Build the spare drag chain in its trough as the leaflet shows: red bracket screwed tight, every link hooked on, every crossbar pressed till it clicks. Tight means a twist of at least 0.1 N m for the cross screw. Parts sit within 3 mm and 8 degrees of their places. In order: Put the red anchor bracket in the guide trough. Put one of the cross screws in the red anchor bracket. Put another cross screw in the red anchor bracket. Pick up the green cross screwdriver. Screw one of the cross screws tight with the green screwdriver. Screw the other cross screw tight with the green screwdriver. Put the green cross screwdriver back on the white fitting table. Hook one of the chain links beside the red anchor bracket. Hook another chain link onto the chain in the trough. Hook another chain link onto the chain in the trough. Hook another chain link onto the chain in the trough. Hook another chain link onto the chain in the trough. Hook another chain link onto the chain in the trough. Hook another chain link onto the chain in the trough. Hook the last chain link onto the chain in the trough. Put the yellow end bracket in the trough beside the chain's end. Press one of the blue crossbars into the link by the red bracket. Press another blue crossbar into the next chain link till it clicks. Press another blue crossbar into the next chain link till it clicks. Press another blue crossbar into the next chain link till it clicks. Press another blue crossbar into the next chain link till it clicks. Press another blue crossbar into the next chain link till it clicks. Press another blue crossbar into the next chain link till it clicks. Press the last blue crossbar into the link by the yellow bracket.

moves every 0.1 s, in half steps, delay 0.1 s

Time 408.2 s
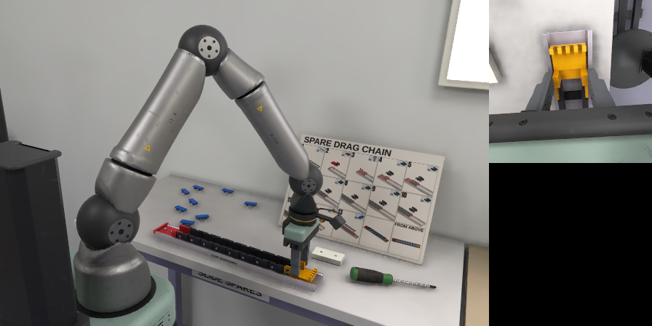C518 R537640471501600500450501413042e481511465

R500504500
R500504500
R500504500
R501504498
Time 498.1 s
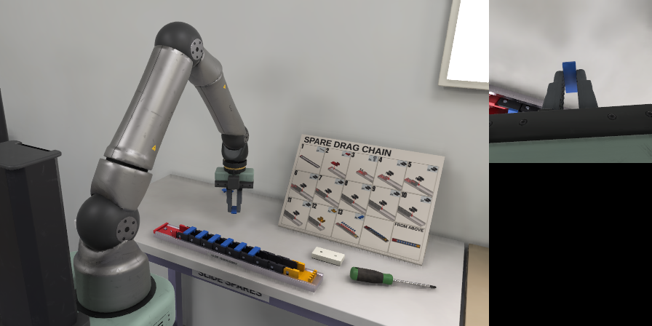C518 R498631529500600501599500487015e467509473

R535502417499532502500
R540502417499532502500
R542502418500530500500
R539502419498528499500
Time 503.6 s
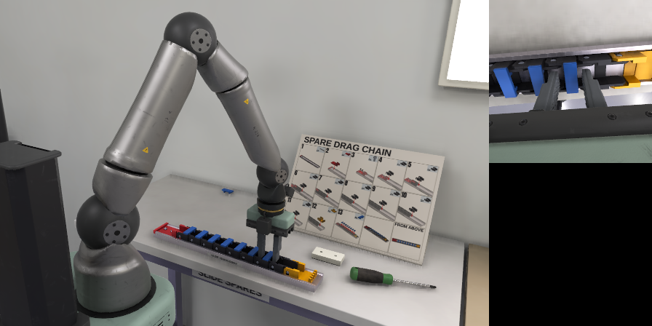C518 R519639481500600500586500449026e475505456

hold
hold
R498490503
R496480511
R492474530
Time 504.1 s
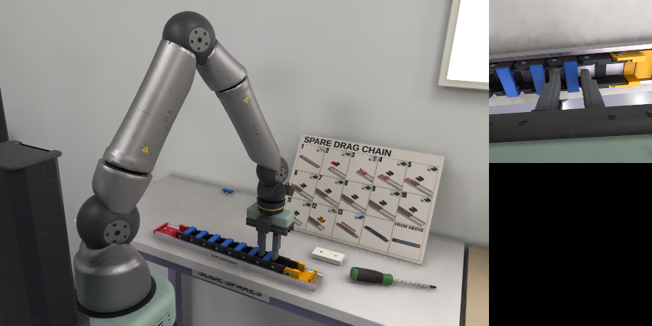C518 R519636483500600501586500449026e473505456

R488472550
R480474572
R476478587
R476484595503500499500
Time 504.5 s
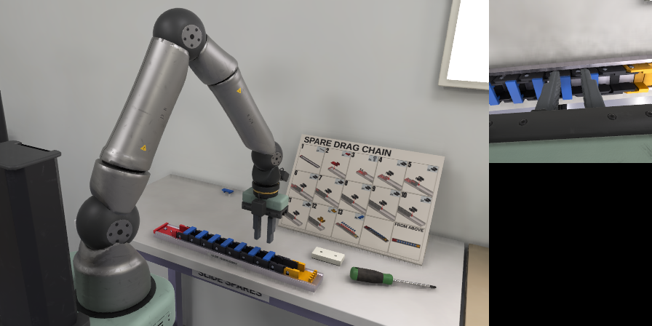C518 R515631497500600500586500449026e469504460

R476490596503500499504
R473494593504500497500
R472496590504500497500
R475496589505500498500
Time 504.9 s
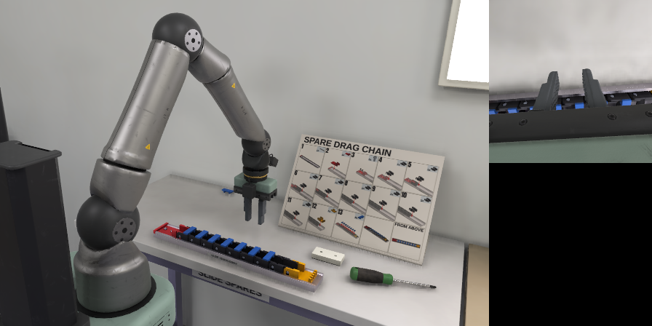C518 R508629520502600503586500449030e467506468

R477496593506500497507
R476498595506500497500
R476500595506500497506
R476502595506500497500
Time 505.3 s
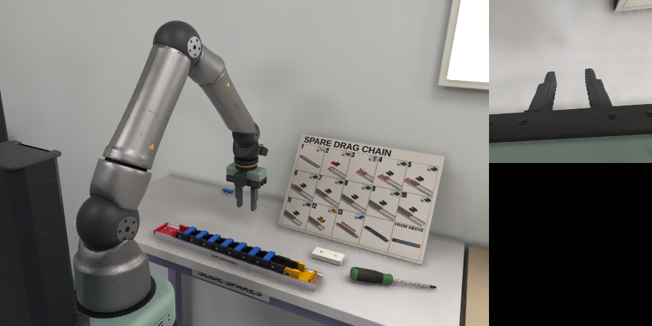C518 R503629541504600507586500449043e466511478

R476500596506500497506
R476500596506500497500
R478500596505500498505
R478502596505500498500
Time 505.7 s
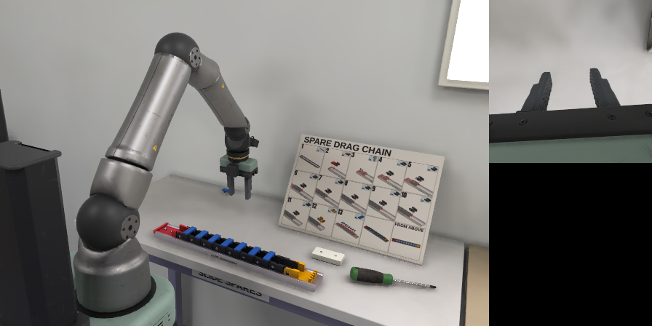C518 R499629560506599511586501449054e464517488

R477504597505500496500
R475504598505500496500
R474504595505500498500
R475508594505500498500
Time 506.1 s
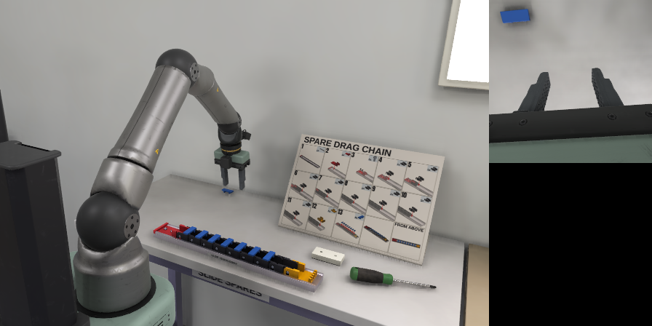C518 R493629582508599514586500449054e462527500

R476512592504500497505
R478516584
R481518570503500499497
R490514542
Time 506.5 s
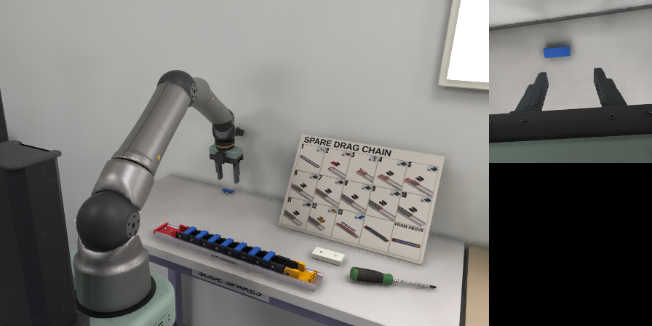C518 R488633600509598515586500449056e459541511

R495510518
R499506506
R497506505
R498504503
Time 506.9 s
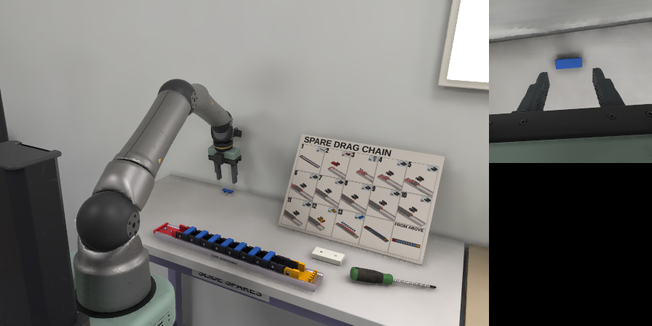C518 R487634603509598516586500449056e459544513

R499502502
hold
hold
R502508501500500500503
R503516504500500500497
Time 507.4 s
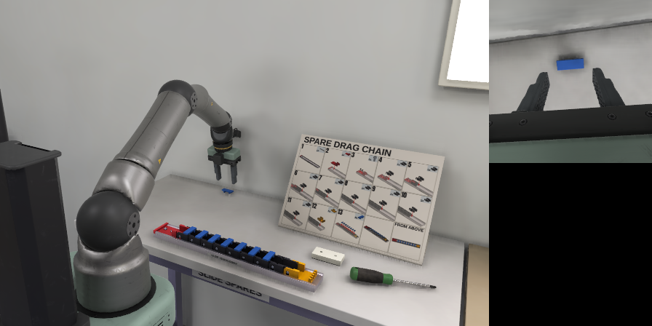C518 R487636603509598516586500449059e459545513

R504526505
R504532505
R503534506
R502532505
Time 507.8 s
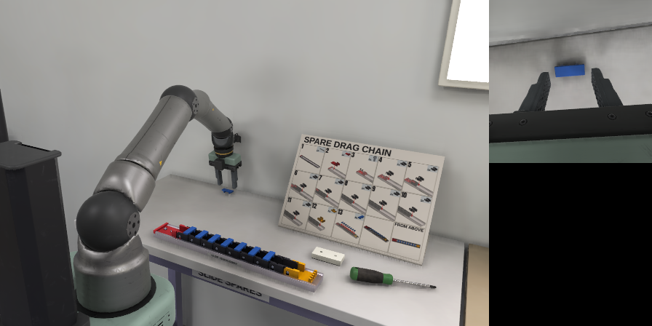C518 R488643604509598516586500449053e460550516

R501522503
R501514503
R501508503
R499506502
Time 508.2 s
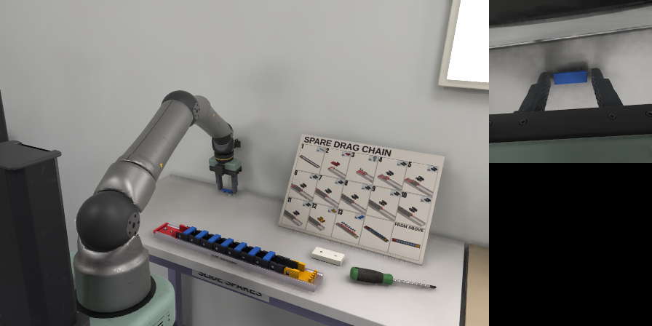C518 R488646605509598516586500449053e460552517

hold
R500502500
hold
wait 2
R500500500500500500460
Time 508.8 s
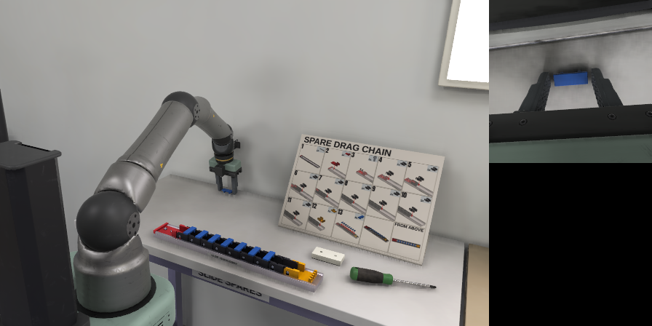C518 R488646605509598516586501449053e460552517

R500500500500500500460
R499500502500500500460
R500500500500500500490
R500500500500500500490
R500500500500500500490
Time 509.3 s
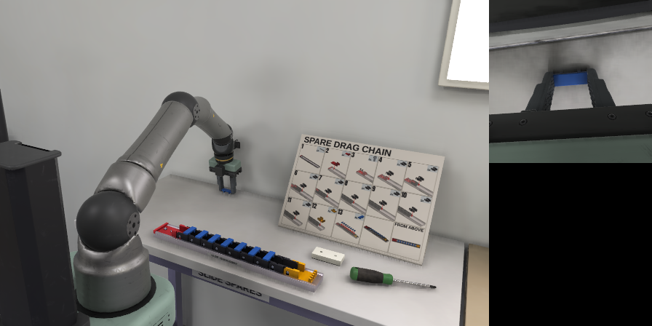C518 R488646605509598516586501449042e460552517

R500500500
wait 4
R500490496
R501480489
R505466475
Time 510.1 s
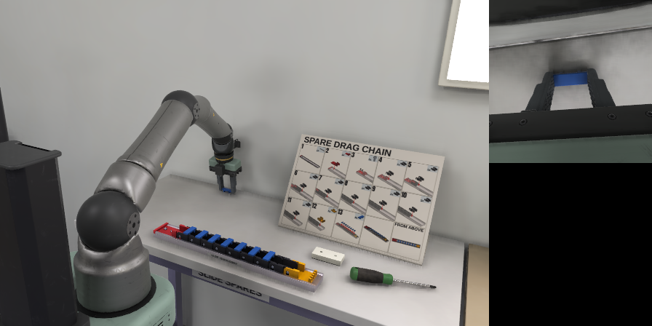C518 R489643603509598516586501449042e460550516

R509456459
R514454434
R520462415
R526472409
